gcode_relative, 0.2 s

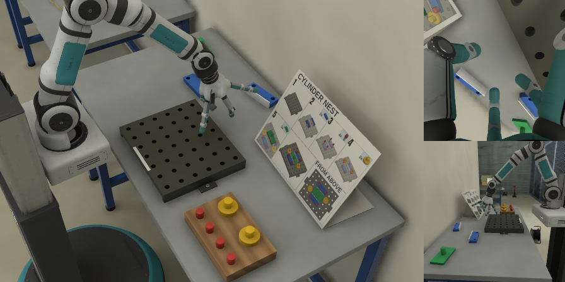R 583 -99 117, 32 -7 -94, 1 100 -7, 68, tips 0 -42 146, 113 -37 129, 25 34 146, -25 34 146, -113 -37 129. Base. Camera -206 -1251 1372, 38 59 -71, 84 -54 0

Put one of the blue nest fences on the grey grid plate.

G91 G1 X42.9 Y18.8 Z-10.8 A5.9 B0.3 C-14.5 S68.1
